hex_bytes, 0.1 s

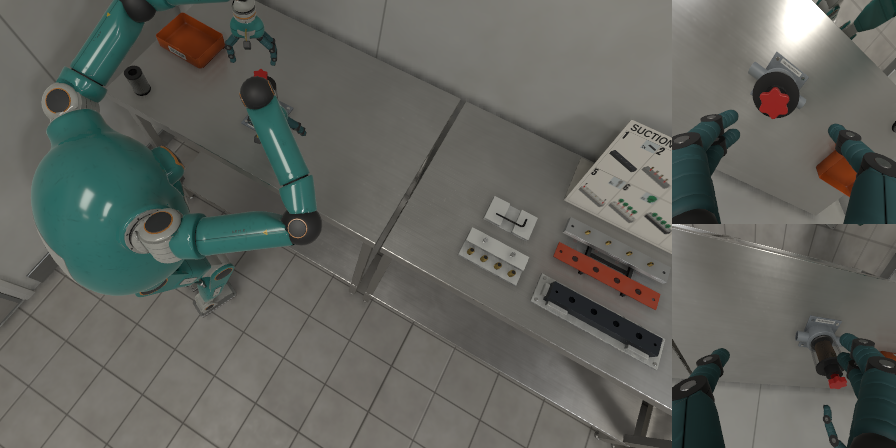R -120 932 672, 9 94 33, -96 -1 28, 122, tips 0 -71 145, 12 68 146, -12 68 146. L -206 932 907, -1 100 0, -100 -1 -4, 99, tips 0 59 146, 12 -58 147, -12 -58 146. Base. Camera 2088, 4 92 38, 100 -4 0

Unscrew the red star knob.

80080080080080080008680080080080080080080080080080080080080080080035C80080080080080080080080080082B7C97FD
